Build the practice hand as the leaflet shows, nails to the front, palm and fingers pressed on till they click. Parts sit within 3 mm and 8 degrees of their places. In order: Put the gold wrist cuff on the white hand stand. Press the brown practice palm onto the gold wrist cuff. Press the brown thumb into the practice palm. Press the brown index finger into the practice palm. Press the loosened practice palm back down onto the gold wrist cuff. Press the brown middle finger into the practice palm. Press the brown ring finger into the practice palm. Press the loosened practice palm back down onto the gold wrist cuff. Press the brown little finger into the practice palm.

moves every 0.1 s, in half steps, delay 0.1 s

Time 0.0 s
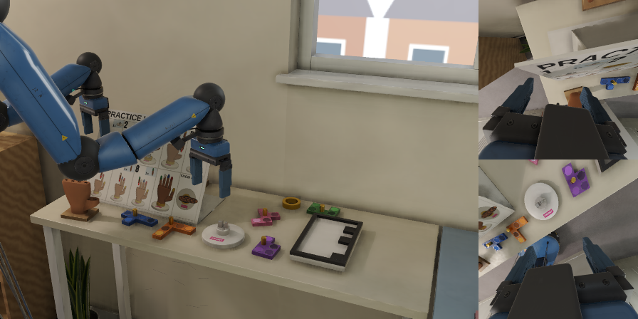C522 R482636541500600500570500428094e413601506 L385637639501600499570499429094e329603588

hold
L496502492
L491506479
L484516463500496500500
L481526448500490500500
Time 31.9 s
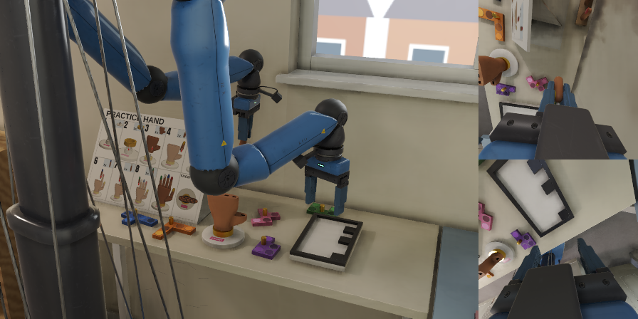C522 R551642528501600500571500429074e487598483 L506630617494600504540499592017e443575572

L576504425
L546516409
L508528398
L475534395
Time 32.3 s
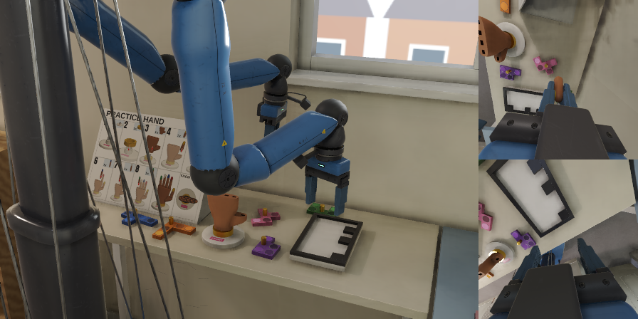C522 R551642528500600500571500429074e487598483 L523631600494600504540499592017e453569566

L454538397
L445538398
L445538401
L448538406
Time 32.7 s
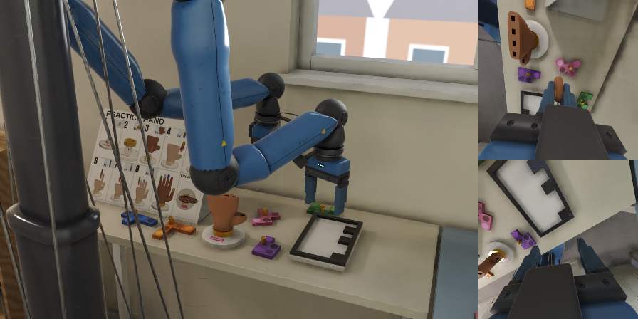C522 R551642528500600500571500429074e487598483 L514639576495600504540498592017e441583553

L454534417
L462532431
L478532459498498501500
L491530484
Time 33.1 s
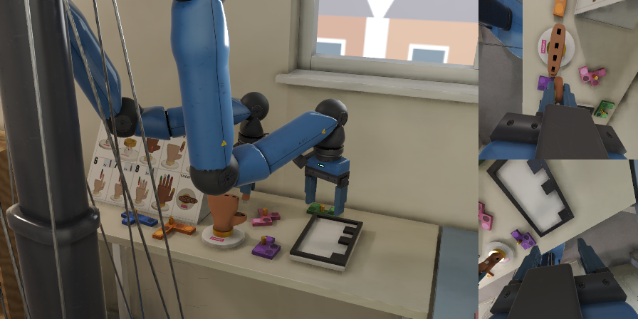C522 R551642528500600500571500429074e487598483 L504647558495600504540499592017e428591544

L498518497
hold
hold
hold
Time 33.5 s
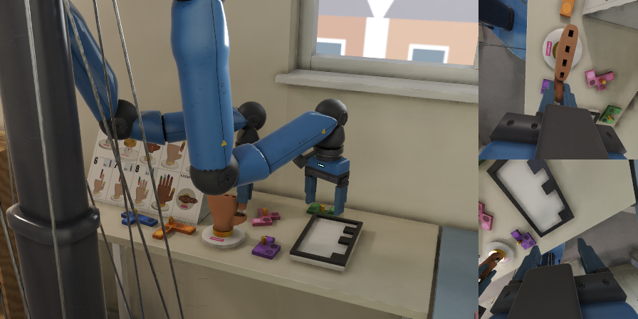C522 R551642528501600500571500429074e487598483 L502651556494600503539499592017e427591544

hold
hold
hold
L501506502500502500500
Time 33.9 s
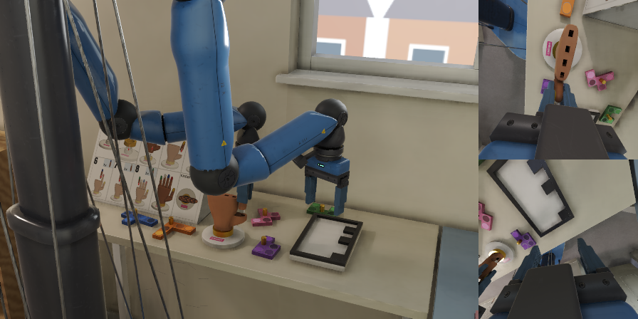C522 R551642528501600500571500429074e487598483 L502651556494600503539499592017e427591544

L501510504
L500510503
L500506500
L500506500
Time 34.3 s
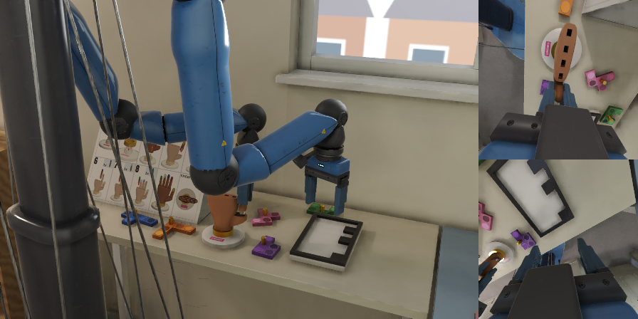C522 R551642528500600500571500429074e487598483 L503653556494600503540499592017e427591544

L500506500
hold
hold
hold
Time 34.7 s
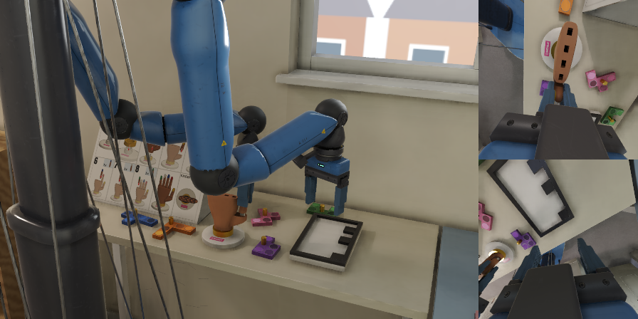C522 R551642528500600500571500429074e487598483 L503654556494600503540499592017e428591544

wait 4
L497500500
hold
hold
L497502500
L497506500
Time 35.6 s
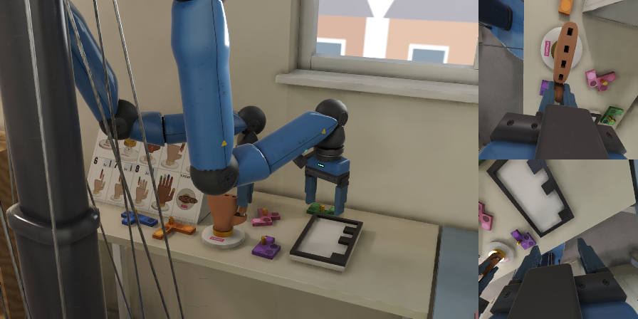C522 R551642528500600500571500429074e487598483 L503654556494600503540499592017e427591544

L498508501
L498508501
L498508501
L498506501
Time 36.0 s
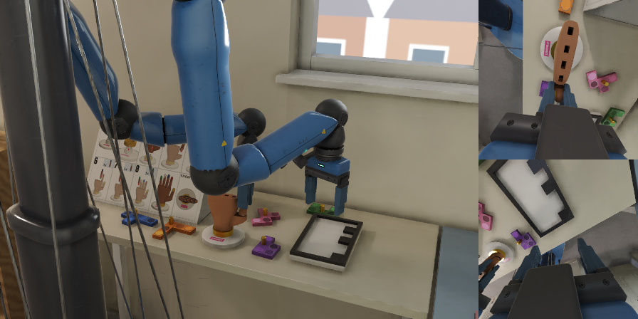C522 R551642528500600500571500429074e487598483 L503656556494600503540499592017e427591544

L498504501
hold
hold
hold
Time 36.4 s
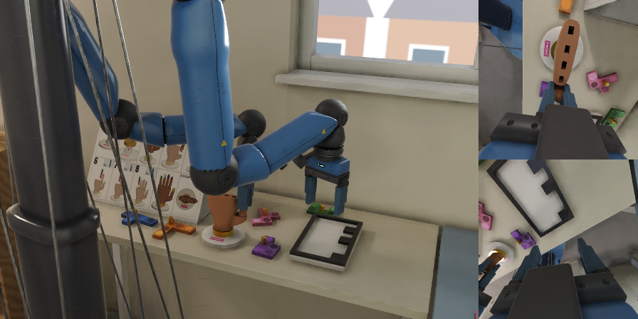C522 R551642528500600500571500429074e487598483 L503656556494600503540499592017e428591544

L498500501500500500521
L498498501
hold
hold
hold
